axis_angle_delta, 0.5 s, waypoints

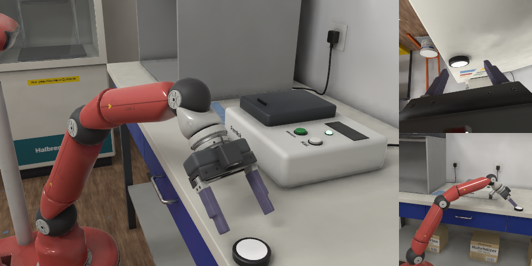R 380 -573 945, 18 -71 -68, 97 24 0, 83. Camera 134 -1031 1315, 31 86 -40, 94 -34 0

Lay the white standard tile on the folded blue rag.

position: -1.7 0.1 -0.1; rotation: 0.87 0.10 -0.48 2.6
